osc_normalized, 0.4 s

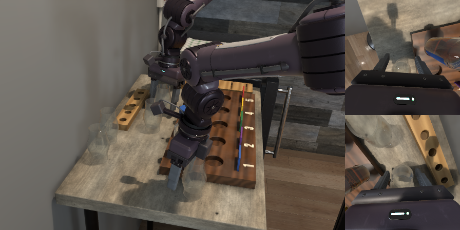R 554 -82 900, 8 15 -98, 89 -46 0, 72. L 437 258 903, 16 -5 -99, -29 -96 0, 72. Base. Camera 351 894 1414, 15 -86 -49, -98 -19 4

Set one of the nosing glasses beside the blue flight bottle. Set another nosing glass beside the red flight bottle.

[0.000, 0.000, 0.000, 0.000, 0.000, 0.000, -0.31, -0.152, 0.047, -0.013, -0.006, -0.002, -0.002, -0.31, 0.000, 0.000, 0.000]
